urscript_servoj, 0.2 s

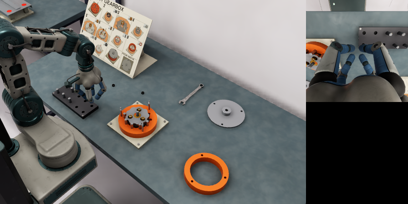R joints -89 99 -4 131 0 53 -55, 324 121 964, 0 0 -100, 70 71 0, 23, tips 0 -21 157, 21 0 157, 0 21 157, -21 0 158. Torso joints 593. Base. Camera -242 -740 1966, 52 46 -72, 67 -74 0
servoj([-1.5616, 1.7268, -0.0745, 2.2923, 0.0077, 0.9248, -0.9619])
rq_move(218)
set_thumb([0.000, -0.021, 0.157])
set_index([0.021, 0.000, 0.157])
set_middle([0.000, 0.021, 0.157])
set_ring([-0.021, 0.000, 0.158])
set_torso([0.593])
set_base([0.000, 0.000, 0.0000])

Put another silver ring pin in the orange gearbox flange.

servoj([-1.6537, 1.6013, -0.0728, 2.3394, -0.0053, 0.8775, -0.7361])
set_ring([-0.022, 0.000, 0.158])
